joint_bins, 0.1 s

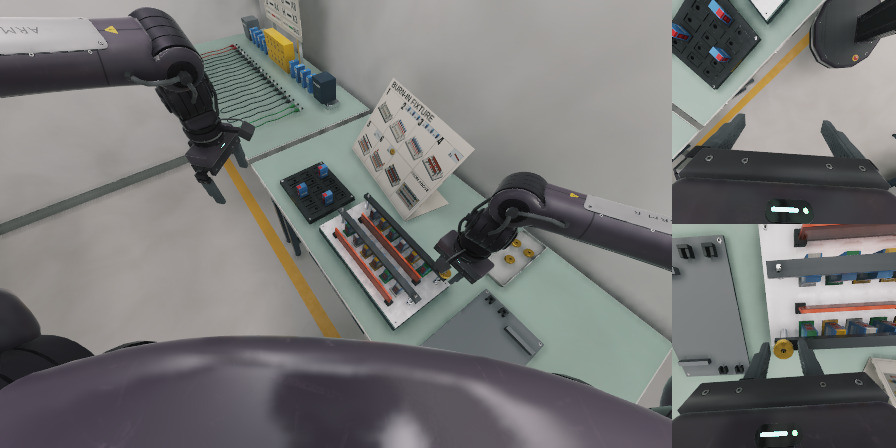R joints 81 65 -101 119 -75 -12 13, 373 -261 115, -1 0 -100, 77 64 0, 39. L joints 127 45 -132 97 -72 23 37, 508 283 273, 0 -1 -100, -99 16 0, 110. Torso joints 851. Base. Camera 126 5 699, 54 4 -84, 7 -100 0

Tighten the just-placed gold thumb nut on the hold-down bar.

128 127 127 128 128 128 95 114 128 128 128 128 128 128 128 254 128 128 128 128
